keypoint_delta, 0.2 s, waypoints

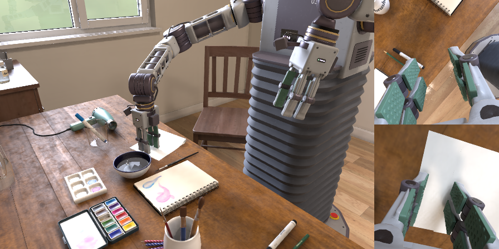R -148 510 875, 1 100 1, 61 -2 79, 35. L 235 246 594, -26 97 -1, -4 0 100, 45. Camera 535, -1 44 90, 100 2 0

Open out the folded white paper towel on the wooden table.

R496498495509501513489501488 L500500500
